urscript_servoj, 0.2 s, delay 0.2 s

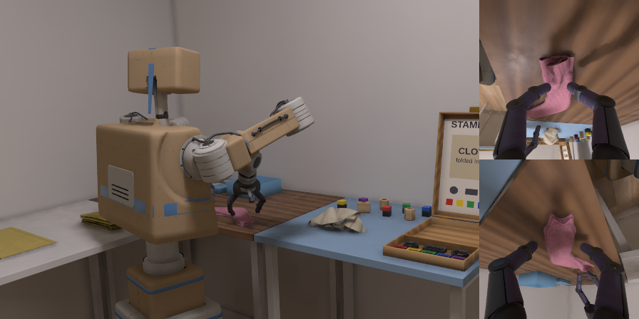R joints 113 3 -109 113 -44 -11 44, 350 54 48, 21 46 -86, -91 42 0, 70, tips 0 -43 146, 0 43 147. L joints 113 69 -106 132 -65 5 5, 345 286 47, 19 -32 -93, 86 51 0, 26, tips 0 21 146, 0 -21 146. Torso joints 371. Base. Camera -652 -1417 521, 55 82 -16, 82 -56 -5
servoj([1.9781, 0.0491, -1.9072, 1.9776, -0.7743, -0.1890, 0.7727]) # right
rq_move(114) # right
set_thumb([0.000, -0.043, 0.146]) # right
set_index([0.000, 0.043, 0.147]) # right
servoj([1.9754, 1.1975, -1.8504, 2.3047, -1.1336, 0.0791, 0.0956]) # left
rq_move(203) # left
set_thumb([0.000, 0.021, 0.146]) # left
set_index([0.000, -0.021, 0.146]) # left
set_torso([0.371])
set_base([0.000, 0.000, 0.0000])

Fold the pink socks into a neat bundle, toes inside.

servoj([2.0917, 0.2065, -1.8434, 2.0863, -0.8206, -0.0536, 0.7695]) # right
set_index([0.000, 0.042, 0.147]) # right
servoj([2.0636, 0.9953, -1.8189, 2.2945, -1.1836, 0.1558, 0.2011]) # left
rq_move(202) # left
set_index([0.000, -0.022, 0.147]) # left
set_base([0.000, 0.000, 0.0001])
